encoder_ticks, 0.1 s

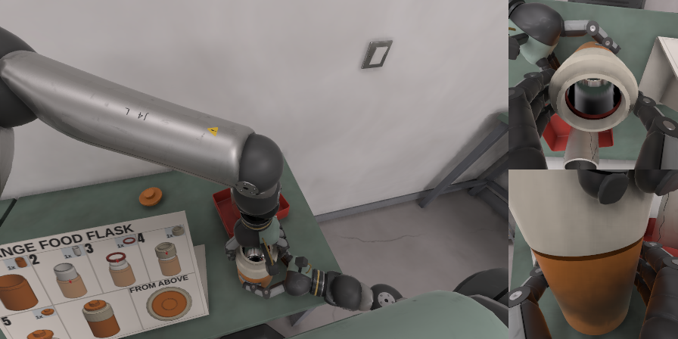R joints -40 34 -7 124 -30 17 101, 327 -77 64, 54 84 -9, 84 -54 0, 94, tips 0 -59 145, 23 52 146, 0 53 146, -23 53 146. L joints 113 -3 -104 117 -67 13 121, 327 -75 159, 0 0 -100, 0 100 0, 97, tips 0 58 146, 23 -53 147, 0 -57 147, -23 -51 146. Torso joints 730. Base. Camera 130 -21 656, 66 -17 -73, -25 -97 0
1592,2433,1972,3457,1706,2238,3196,94,0,-59,145,23,52,146,0,53,146,-23,53,146,3329,2008,868,3382,1290,2197,3421,97,0,58,146,23,-53,147,0,-57,147,-23,-51,146,730,0,0,2048

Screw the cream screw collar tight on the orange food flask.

1622,2458,1969,3444,1678,2255,3212,79,0,-25,143,23,35,146,0,35,146,-23,34,146,3360,2001,845,3389,1332,2208,3104,82,0,26,144,23,-33,147,0,-34,147,-23,-31,146,730,0,0,2048
